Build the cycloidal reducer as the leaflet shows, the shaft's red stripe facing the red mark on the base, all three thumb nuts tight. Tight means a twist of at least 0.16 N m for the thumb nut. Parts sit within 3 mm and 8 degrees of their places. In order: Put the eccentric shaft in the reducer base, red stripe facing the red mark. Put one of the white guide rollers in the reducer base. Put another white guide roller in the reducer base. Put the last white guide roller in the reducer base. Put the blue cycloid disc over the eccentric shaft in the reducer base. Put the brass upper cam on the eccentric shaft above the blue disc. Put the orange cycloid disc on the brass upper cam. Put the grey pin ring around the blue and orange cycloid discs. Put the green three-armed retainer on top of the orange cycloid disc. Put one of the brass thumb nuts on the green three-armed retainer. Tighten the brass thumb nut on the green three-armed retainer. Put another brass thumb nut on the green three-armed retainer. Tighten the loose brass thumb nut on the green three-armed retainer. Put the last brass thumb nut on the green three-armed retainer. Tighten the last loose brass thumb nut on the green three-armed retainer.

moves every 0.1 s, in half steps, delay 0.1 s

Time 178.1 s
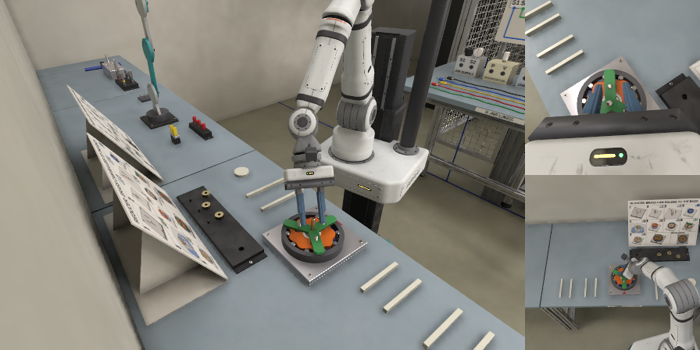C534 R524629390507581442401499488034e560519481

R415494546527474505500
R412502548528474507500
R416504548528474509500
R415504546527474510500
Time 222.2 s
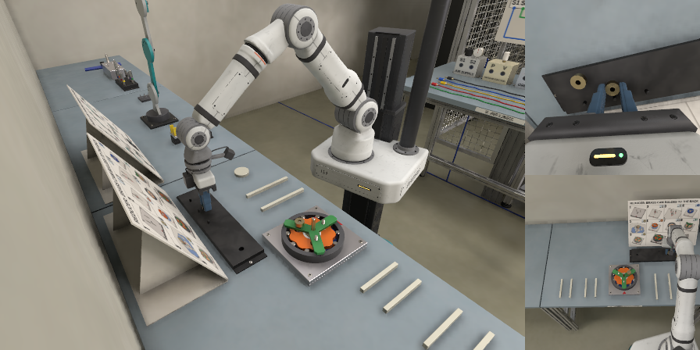C534 R456649430500600500545500411023e522539471

R501422502
R506416499500496500500
R527420483500478500500
R555432466500458500500
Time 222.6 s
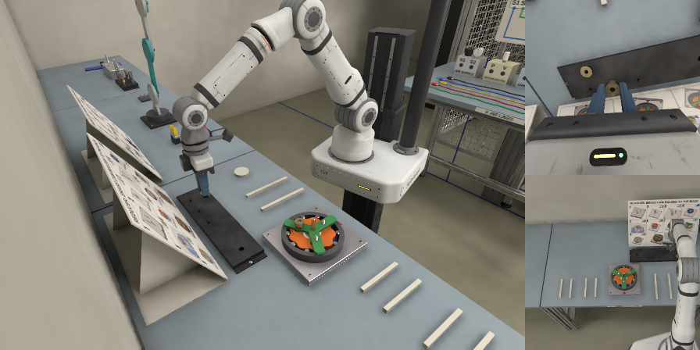C534 R458633429499600499550500414023e529533474

R579458452502440499500
R590484447502430499500
R595498443500426500500
R595500443500428500500
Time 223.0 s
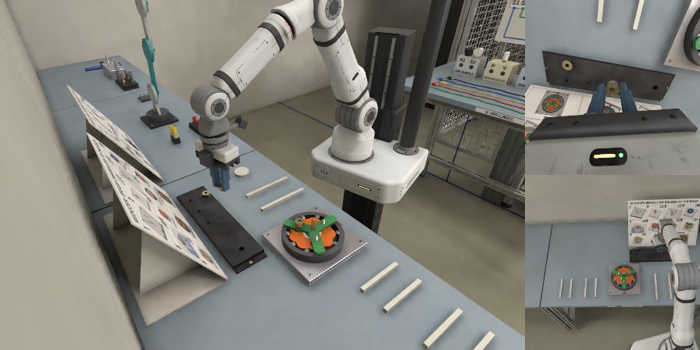C534 R475627419499600500584501446023e540528473

R595500443500428500500
R595500443499426498500
R595500443499426498500
R595498443500426500500
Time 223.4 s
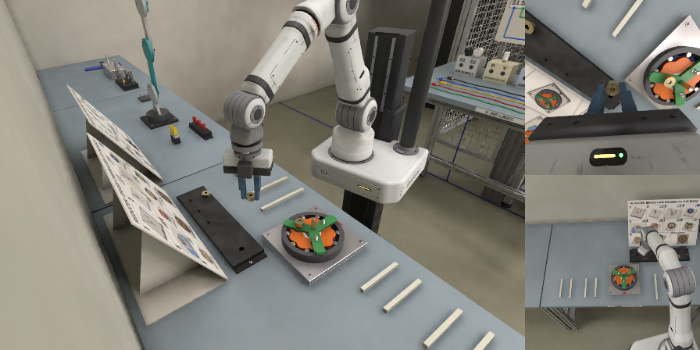C534 R495627407500600500600500496023e548525470

R595500443500428500500
R595500443500428500500
R595500443500426500500
R593502444500428500500
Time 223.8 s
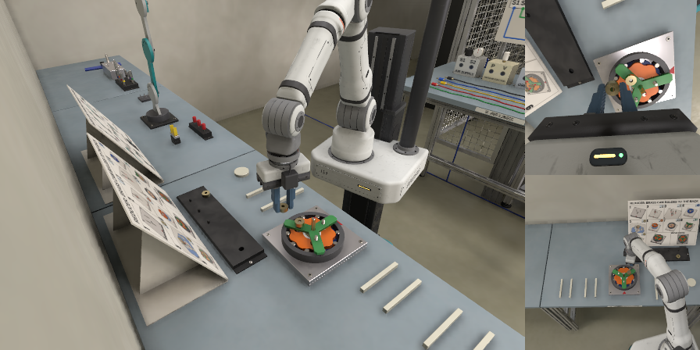C534 R517627393499600500585501553023e556525466

R581514451499438498500
R564530462499452498500
R536540477499470498500
R515540491500488500500
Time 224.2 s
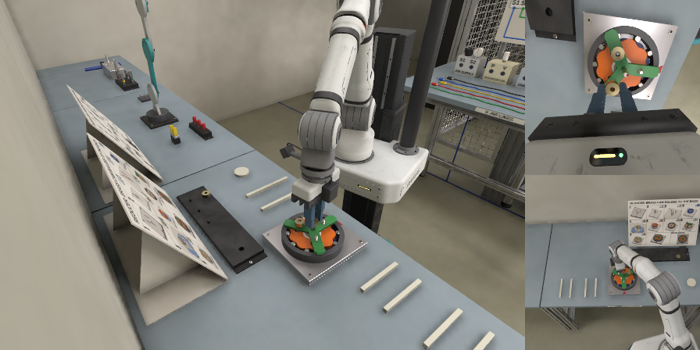C534 R528634386500600500565500576023e559526461

R504526498
hold
hold
hold
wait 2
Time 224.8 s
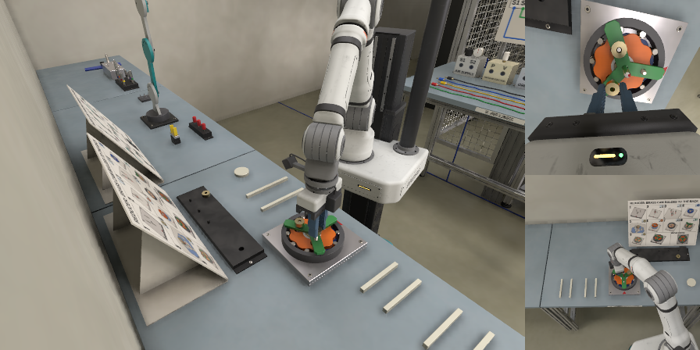C534 R529636386500600500565500576023e559527459

R500504500
R500508500
R500510500
R500508500
R500508500
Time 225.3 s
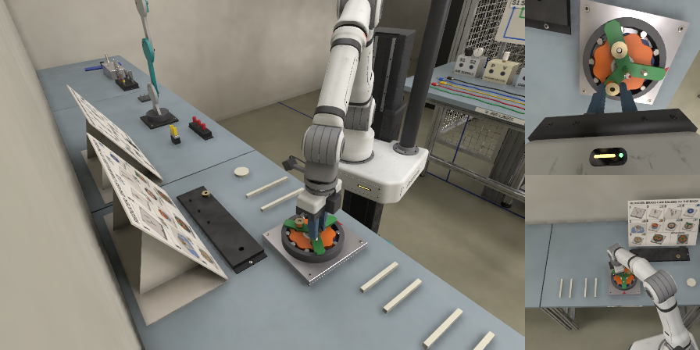C534 R529638386500600500565500576023e559528458

R500508500
R500508500
R501508502
hold
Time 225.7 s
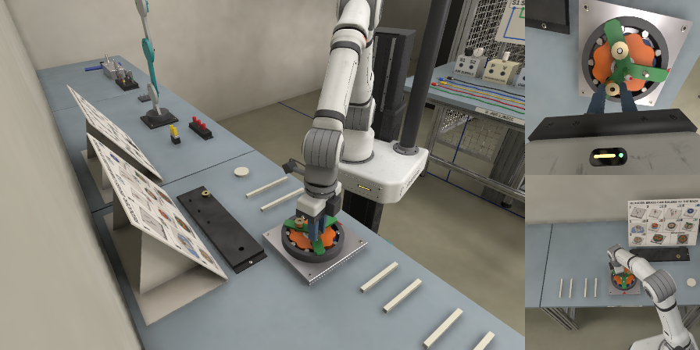C534 R529639386500600500565500576023e558528458

R500504500
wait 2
R500504500500540500500
R500504500500582500500
R500504500499604498500
